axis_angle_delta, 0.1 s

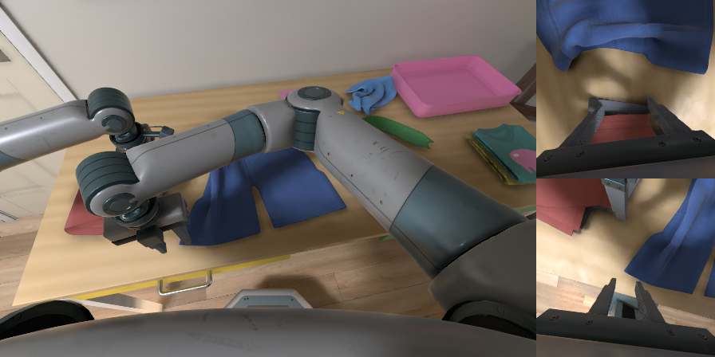R 292 214 826, 0 0 -100, 33 -94 0, 44. L 481 305 786, 0 0 -100, -98 -18 0, 100. Base. Head 0 57. Camera 124 2 1358, 54 0 -84, 0 -100 0

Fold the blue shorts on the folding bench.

right position: 0.0 0.0 0.0
left position: 0.1 -0.4 0.6; rotation: -0.03 0.22 0.97 2.6
base: 0.0 0.0 0.0
